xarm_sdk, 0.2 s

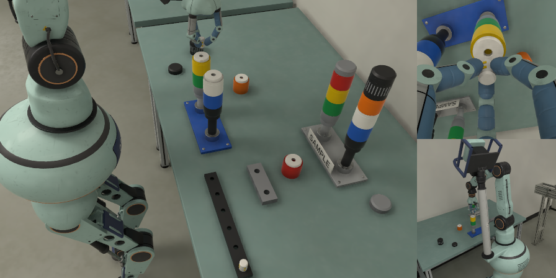R 330 62 255, 0 0 -100, 70 71 0, 10, tips 0 -12 145, 12 6 145, -12 7 145. Base. Camera 132 -787 804, 17 66 -73, 97 -24 1
arm.set_servo_cartesian([330.4, 62.1, 254.7, 180.0, -0.2, 135.3])
arm.set_gripper_position(62)
arm.move_thumb(0.0, -12.4, 144.8)
arm.move_index(11.7, 6.5, 145.4)
arm.move_middle(-11.9, 6.7, 145.2)
base.move(0.0, 0.0, 0.0)

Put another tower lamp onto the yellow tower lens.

arm.set_servo_cartesian([330.8, 63.6, 246.1, 180.0, -0.2, 135.3])
arm.set_gripper_position(183)
arm.move_thumb(0.0, 15.9, 125.4)
arm.move_index(-24.2, -14.2, 112.5)
arm.move_middle(23.1, -13.3, 113.2)
base.move(0.0, -0.1, 0.0)
